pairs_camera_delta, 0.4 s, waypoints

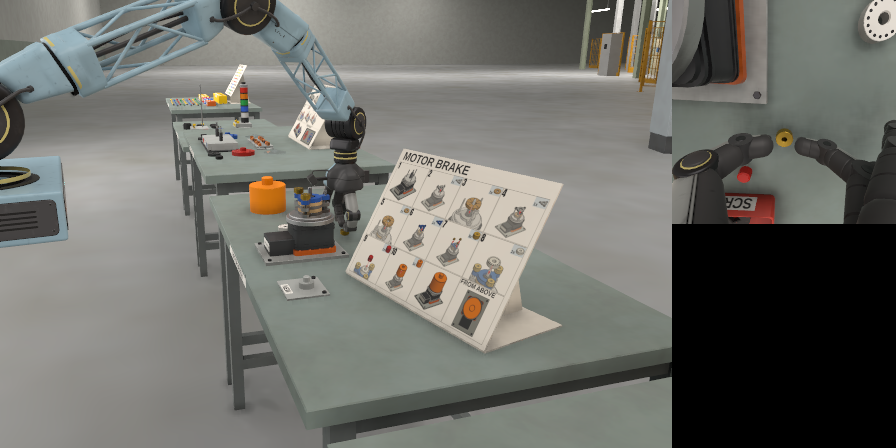R 23 10 1574, 0 96 28, -30 -27 92, 25, tips 0 -25 158, 30 125 157, 0 23 160, -30 122 159. Base. Camera 472, 0 -96 -28

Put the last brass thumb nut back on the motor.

position x=+1 y=+6 z=+3 rotation rx=+0.0 ry=+0.0 rz=-0.1 grip=-1 thumb thumb_x=+0 thumb_y=+2 thumb_z=+0 index index_x=+0 index_y=-1 index_z=+0 middle middle_x=+0 middle_y=-1 middle_z=+0 ring ring_x=+0 ring_y=+3 ring_z=-3 | base forward=+0 left=+0 turn_left=+0.0
